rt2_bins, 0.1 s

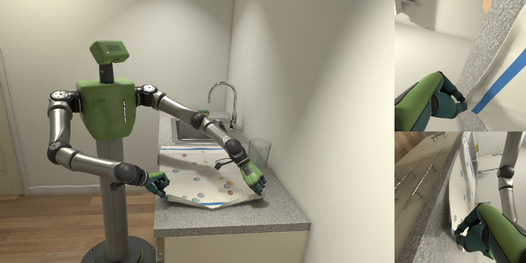R 636 60 59, 37 51 -78, -75 65 7, 0, tips 8 38 124, 17 49 125, 6 44 67, -10 42 59, -22 41 54. L 800 424 58, 21 55 -81, -92 40 3, 0, tips 14 -38 125, 17 -51 125, 7 -45 63, -10 -43 56, -22 -42 51. Camera 1493 -336 701, -79 50 -36, 52 86 4

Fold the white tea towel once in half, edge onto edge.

0 127 128 130 128 128 128 255 128 128 128 128 128 128 128 128 128 128 128 128 128 128 128 128 128 130 128 128 128 255 128 128 128 128 128 128 128 128 128 128 128 128 128 128 128
